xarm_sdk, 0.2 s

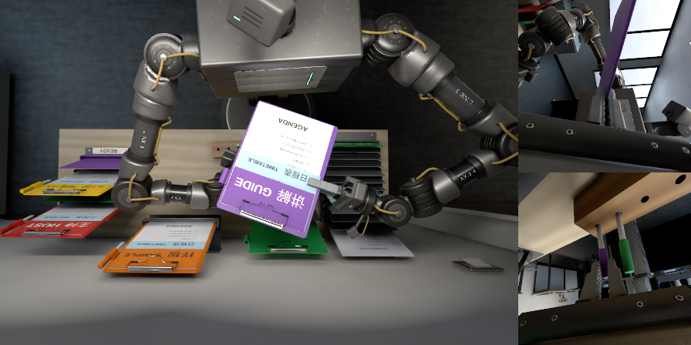R 251 -102 915, -65 32 -69, -41 -91 -3, 12. L 396 68 1272, -38 -93 0, -28 11 95, 3. Base. Camera 390 -56 2106, -4 -1 -100, 6 100 -1
right.set_servo_cartesian([250.7, -102.5, 915.0, -177.2, 46.0, -22.4])
right.set_gripper_position(89)
left.set_servo_cartesian([395.9, 67.8, 1271.9, 90.3, -17.5, -22.4])
left.set_gripper_position(25)
base.move(0.0, 0.0, 0.0)

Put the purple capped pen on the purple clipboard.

right.set_servo_cartesian([250.7, -102.4, 925.9, -177.0, 45.5, -22.4])
right.set_gripper_position(0)
left.set_servo_cartesian([396.5, 67.7, 1272.5, 89.7, -17.5, -22.2])
left.set_gripper_position(4)
